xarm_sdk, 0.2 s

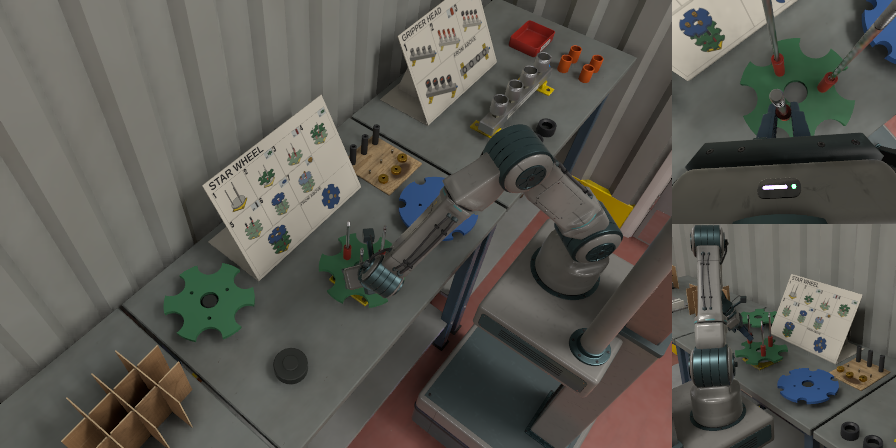R 433 333 105, 49 -33 -81, -55 -83 0, 19. Base. Camera -12 969 1308, 38 -47 -80, -76 -65 1
arm.set_servo_cartesian([432.6, 332.9, 105.5, 179.7, -35.9, -33.2])
arm.set_gripper_position(143)
base.move(0.0, 0.0, 0.0)

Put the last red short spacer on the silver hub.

arm.set_servo_cartesian([432.0, 332.4, 82.9, 179.8, -35.8, -33.2])
arm.set_gripper_position(0)
